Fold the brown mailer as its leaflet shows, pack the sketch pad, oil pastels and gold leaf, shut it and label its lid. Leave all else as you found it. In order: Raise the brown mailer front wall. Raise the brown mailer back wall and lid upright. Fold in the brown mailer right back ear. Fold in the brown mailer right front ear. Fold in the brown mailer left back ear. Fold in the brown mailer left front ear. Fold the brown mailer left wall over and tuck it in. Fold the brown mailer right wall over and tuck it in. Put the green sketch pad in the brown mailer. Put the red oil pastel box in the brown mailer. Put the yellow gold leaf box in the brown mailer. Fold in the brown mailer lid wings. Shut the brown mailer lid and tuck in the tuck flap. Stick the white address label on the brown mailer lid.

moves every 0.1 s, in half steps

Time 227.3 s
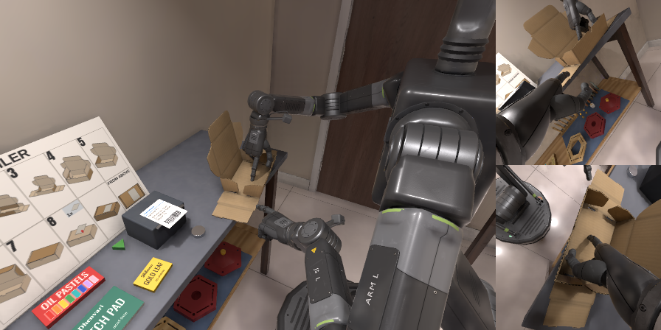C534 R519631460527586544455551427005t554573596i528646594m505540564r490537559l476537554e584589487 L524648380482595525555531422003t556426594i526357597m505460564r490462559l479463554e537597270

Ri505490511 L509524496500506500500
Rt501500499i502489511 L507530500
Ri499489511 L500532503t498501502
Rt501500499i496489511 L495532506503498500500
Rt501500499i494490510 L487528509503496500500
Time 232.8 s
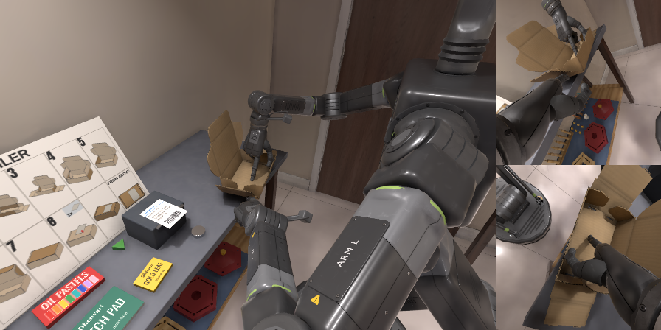C534 R520631460528585544455552427005t555574595i527647592m505540564r490537559l476537554e584589487 L511642382495597522524523406000t554426596i522364605m505460564r490462559l479463554e517579273

Ri503504494 L529524482t499500500i511502501
Ri503504494 L526508481498500501500i505493493e511494487
Rt501500499i502501498 L528498480t501500499i500492492
Rt501500499i500498503 L527494483503504500500i498494494
Rt501500499i499496506 L528494484503504500500
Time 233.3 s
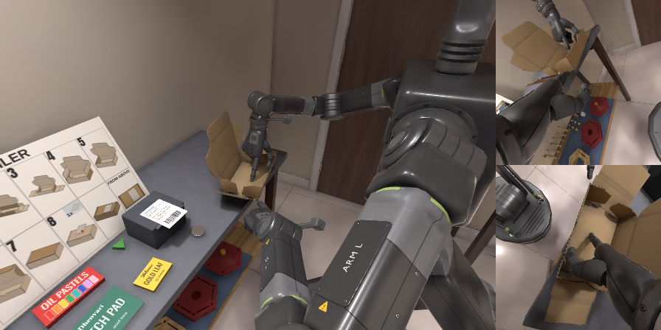C534 R520631460528585544455553428006t557574593i528650588m505540564r490537559l476537554e584589487 L517644378495597522524523406003t555426595i527357597m505460564r490462559l479463554e520579270

Rt500500501i498495508 L521494488503504500500t501500499
Rt498500502i498495508 L516494491
Rt498499502i498495507 L509496496t501499499
Rt498499502i498495507
Ri499496505 Lt501500499
Rt499500500i499497504 Lt501500499
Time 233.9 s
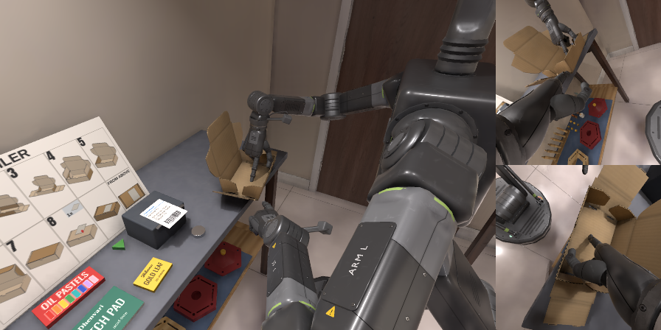C534 R519631459527585544455552427005t554574596i527648591m505540564r490537559l476537554e584589487 L520643377495597523522524406002t556426594i527357597m505460564r490462559l479463554e521577268

Ri500499502 Lt501500499
Rt500500499i501501499 Lt500500501
Rt501500499i501502497 Lt498500502
Ri501500499 L500500503
Rt501500499i501498502 Lt498501502
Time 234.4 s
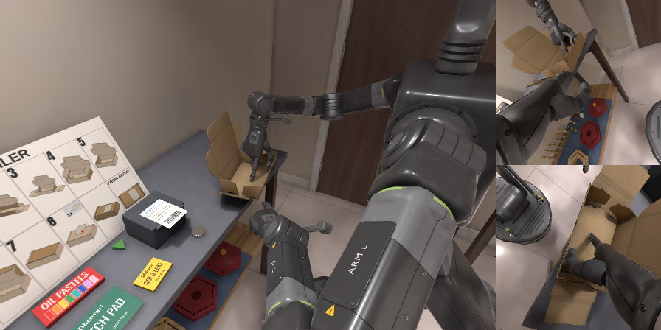C534 R520631460528585544455552428006t555574595i528650588m505540564r490537559l476537554e584589487 L520643377495597523522524405003t556426595i527357597m505460564r490462559l479463554e521577268

Ri500497504 L500500503
Rt501501499
hold
Rt501501499i500499501 Lt500500499
Rt501500499i500500499 L498496501501504502500t492526519i496537525m500497535r499499534l501501527
